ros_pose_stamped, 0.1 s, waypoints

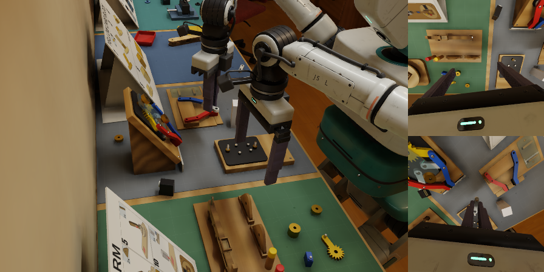R 435 -215 136, 0 0 -100, -81 -59 0, 12. L 439 40 167, 0 0 -100, 0 -100 0, 128. Base. Camera 780 531 700, -31 -71 -64, -93 37 5
right_pose: {position: {x: 0.4355, y: -0.2150, z: 0.1356}, orientation: {x: -0.891, y: 0.455, z: 0.000, w: 0.000}}
right_gripper: {position: 0.0116}
left_pose: {position: {x: 0.4385, y: 0.0397, z: 0.1674}, orientation: {x: 1.000, y: 0.000, z: 0.000, w: 0.000}}
left_gripper: {position: 0.1280}
base: {forward: 0.0000, left: 0.0000, turn_left: 0.000}

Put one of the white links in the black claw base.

right_pose: {position: {x: 0.4319, y: -0.2153, z: 0.1387}, orientation: {x: -0.835, y: 0.550, z: -0.001, w: 0.000}}
right_gripper: {position: 0.0002}
left_pose: {position: {x: 0.4387, y: 0.0396, z: 0.1671}, orientation: {x: 1.000, y: 0.000, z: 0.000, w: 0.000}}
base: {forward: 0.0003, left: 0.0001, turn_left: 0.001}
